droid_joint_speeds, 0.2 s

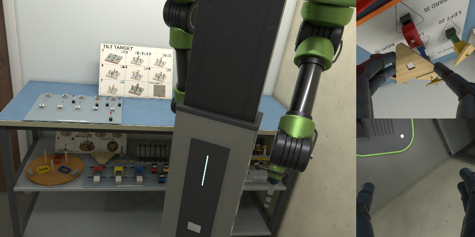R joints 0 -47 123 0 -104 0, 129 -221 758, 21 0 -98, 98 0 21, 126, tips 0 -75 146, 12 74 147, -12 74 147. L joints -22 6 109 -65 -100 -80, 564 194 975, 51 27 -82, -5 96 28, 55, tips 0 36 145, 12 -36 147, -12 -36 146. Torso joints 653. Base. Camera -975 -148 1509, 86 28 -42, 36 -93 12

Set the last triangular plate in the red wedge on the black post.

[0.00, 0.00, 0.00, 0.00, 0.00, 0.00, 0.00, 0.000, 0.000, 0.000, 0.000, 0.000, 0.000, 0.000, 0.000, 0.000, -0.03, -0.11, 0.04, -0.02, -0.03, 0.09, 0.68, 0.000, 0.000, 0.000, 0.000, 0.000, 0.000, 0.000, 0.000, 0.000, 0.000, 0.000, 0.000, 0.00]
